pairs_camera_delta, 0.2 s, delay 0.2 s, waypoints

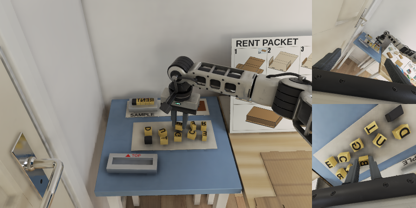R 77 63 853, 3 75 66, -94 -20 28, 23. L -86 326 150, -12 -40 91, 88 -46 -9, 110. Camera 648, -4 -75 -66

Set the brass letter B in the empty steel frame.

R: position x=-21 y=-2 z=-42 rotation rx=+0.7 ry=+10.4 rz=+9.0 grip=-5 | L: position x=+0 y=+0 z=+0
